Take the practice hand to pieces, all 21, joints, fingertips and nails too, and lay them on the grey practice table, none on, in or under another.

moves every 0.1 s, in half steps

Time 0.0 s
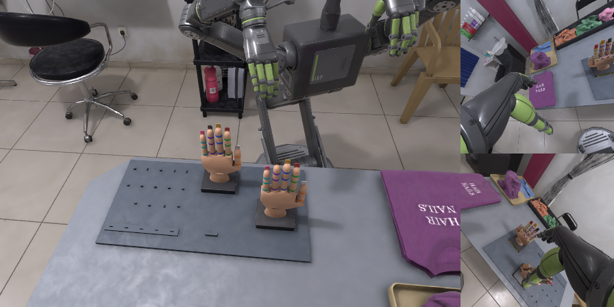C549 R520618417500600499526500403096t515488623i521606624m504606625r487607622l472604602e468609488 L595601431500600501474499597096t515512623i521394624m504394625r487393622l472396602e653589477

R502498502 L502498502
B500498499
B501491496
B501482491
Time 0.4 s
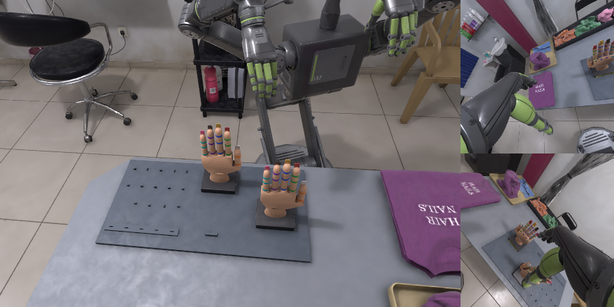C549 R518617417499600499525500403096t515488623i521606624m504606625r487607622l472604602e467609488 L593601431499600501475499597096t515512623i521394624m504394625r487393622l472396602e651589476

B502474486
B502466482
L494500499 B503458479
B503452476
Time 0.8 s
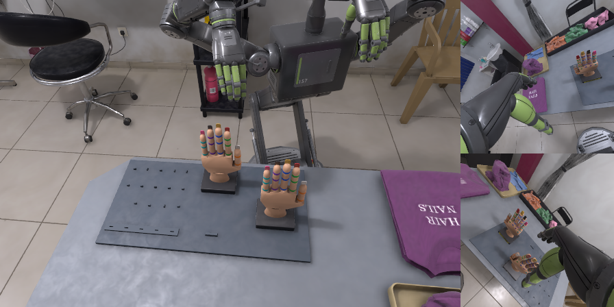C549 R497618416499600499519500402096t515488623i521606624m504606625r487607622l472604602e452609490 L573601425500600501480499598096t515512623i521394624m504394625r487393622l472396602e635589469

B503449473
B502445471
B502443470
B503442470
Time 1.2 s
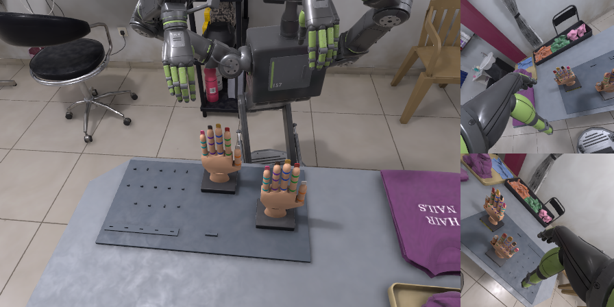C549 R465618417500600500511500401096t515488623i521606624m504606625r487607622l472604602e428609494 L541601420500600501489499599096t515512623i521394624m504394625r487393622l472396602e608589458

B503443471
B503445472
B503449474
B503454476
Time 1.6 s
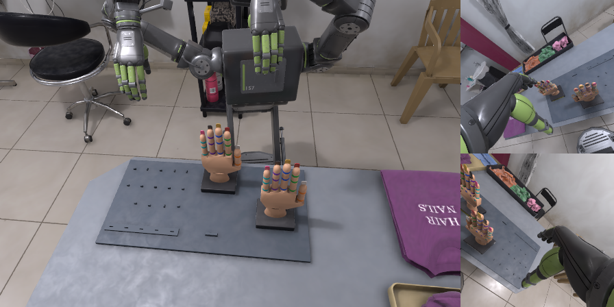C549 R434618421500600500503500400096t515488623i521606624m504606625r487607622l472604602e404609501 L511601417500600501497499600096t515512623i521394624m504394625r487393622l472396602e581589449

B502460479
B502467483
B502475487
B501484491
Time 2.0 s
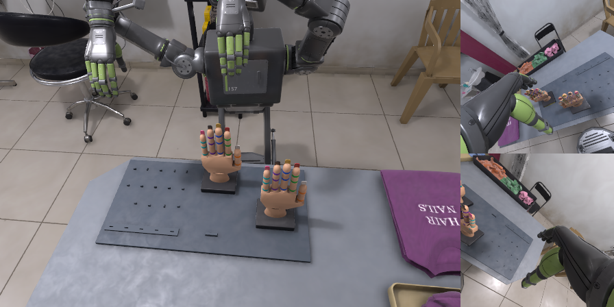C549 R417618424500600500498500400096t515488623i521606624m504606625r487607622l472604602e389608506 L493601417500600501502499600096t515512623i521394624m504394625r487393622l472396602e564589445

B500493496
hold
hold
hold
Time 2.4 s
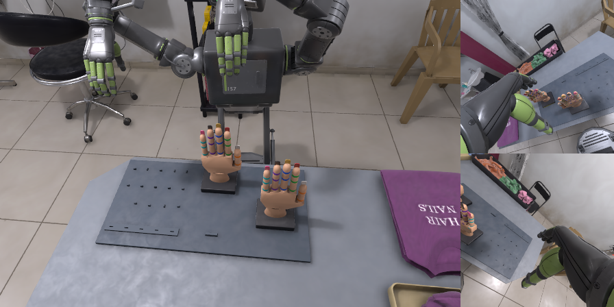C549 R418617425499600500498500400096t515488623i521606624m504606625r487607622l472604602e387608507 L494601417500600501502499600096t515512623i521394624m504394625r487393622l472396602e562589445

hold
hold
hold
hold
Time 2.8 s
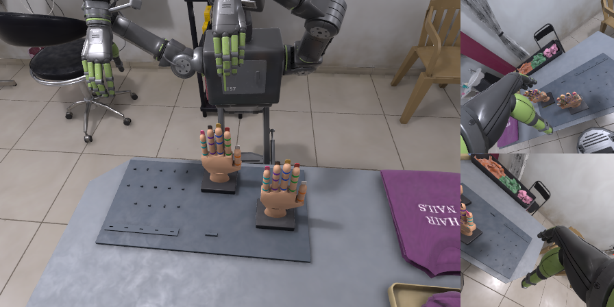C549 R416618425500600500498500400096t515488623i521606624m504606625r487607622l472604602e387609507 L492601417500600501502499600096t515512623i521394624m504394625r487393622l472396602e561589445

hold
hold
Ri498500500m500487500r500495501
Ri496500500m500461491r500472499l501485506
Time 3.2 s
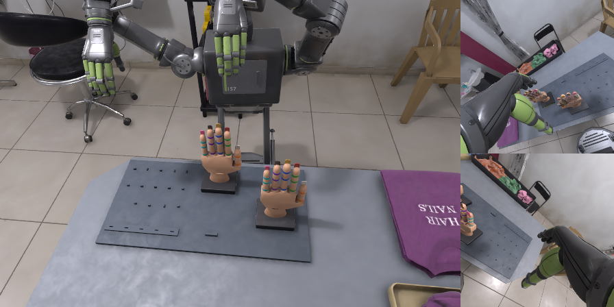C549 R417618425499600500498500400096t515488623i520606624m504597625r487603622l472604603e387609507 L493601417500600501502499600096t515512623i521394624m504394625r487393622l472396602e561589445

R500498500i495500500m501444468r501440477l505454502
Rm502455454r502442452l507437477
Ri498500500m502479461r505468448l506454454
Rm501495480r502494469l504483458
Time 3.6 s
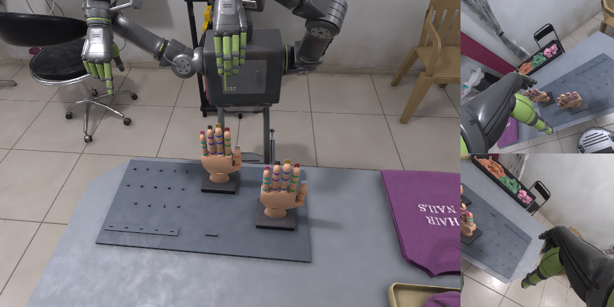C549 R416618425499600500498500400072t515488623i516605624m506544578r490539572l478537572e387609507 L493601417500600501502499600096t515512623i521394624m504394625r487393622l472396602e561589445

Rr500500490l500500480
Rr500500498l500502495
Rr500500499l501501498
Li501500500r500505501
Lm501500500r500528499l501515506
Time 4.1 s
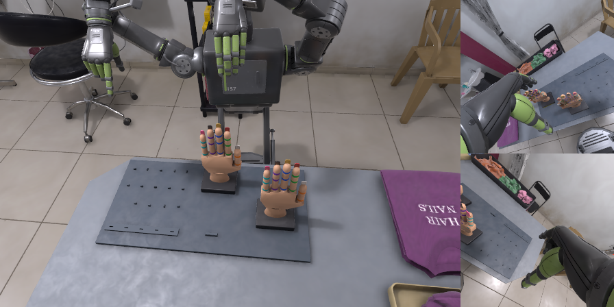C549 R416618424499600500498500400072t515488623i515606624m506544575r490540567l479539560e387609507 L493601417500600501502499600096t515512623i522395624m504394625r487397622l472396603e561589445

Li502500500m502500500r501560478l505546502
Lr502558452l507563477
Lr504532448l506546454
Lr502507468l503516460
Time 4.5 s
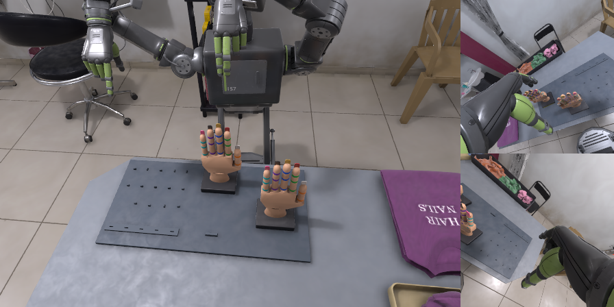C549 R416618424499600500498500400072t515488623i515606624m506544575r490540567l479539560e387609507 L493601417500600501502499600096t515512623i523394624m506394625r490460572l479463572e561589445

Ll501500482
Lr500500498l500498495
Lr500500499l501500496
R501500502 Ll500500498
